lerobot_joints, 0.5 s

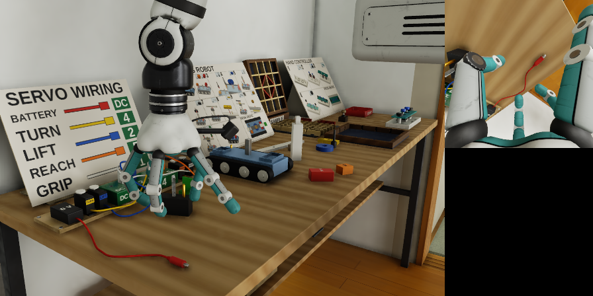R joints -44 50 110 2 20 -50, 402 336 88, 1 2 -100, -5 100 2, 70, tips 0 -51 147, 114 -37 128, 24 32 143, -22 30 140, -113 -37 129. Torso joints 799. Base. Camera -129 661 342, 75 -61 -26, -64 -77 0
{"j1.pos": -44.1, "j2.pos": 49.5, "j3.pos": 109.9, "j4.pos": 1.6, "j5.pos": 19.6, "j6.pos": -50.4, "grip.pos": 44, "thumb_x.pos": 0.0, "thumb_y.pos": -51.2, "thumb_z.pos": 147.0, "index_x.pos": 113.5, "index_y.pos": -37.1, "index_z.pos": 128.4, "middle_x.pos": 23.6, "middle_y.pos": 32.3, "middle_z.pos": 142.5, "ring_x.pos": -21.9, "ring_y.pos": 30.3, "ring_z.pos": 139.7, "little_x.pos": -112.6, "little_y.pos": -36.6, "little_z.pos": 129.0, "t1.pos": 798.7, "forward.pos": 0.0, "left.pos": 0.0, "turn_left.pos": 0.0}

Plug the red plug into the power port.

{"j1.pos": -50.2, "j2.pos": 56.9, "j3.pos": 107.0, "j4.pos": 0.4, "j5.pos": 16.1, "j6.pos": -56.5, "grip.pos": 22, "thumb_x.pos": 0.0, "thumb_y.pos": -29.3, "thumb_z.pos": 132.9, "index_x.pos": 113.3, "index_y.pos": -37.1, "index_z.pos": 128.7, "middle_x.pos": 13.3, "middle_y.pos": 18.4, "middle_z.pos": 132.8, "ring_x.pos": -13.5, "ring_y.pos": 18.4, "ring_z.pos": 132.9, "little_x.pos": -112.9, "little_y.pos": -36.7, "little_z.pos": 128.8, "t1.pos": 798.8, "forward.pos": 0.0, "left.pos": 0.0, "turn_left.pos": 0.0}
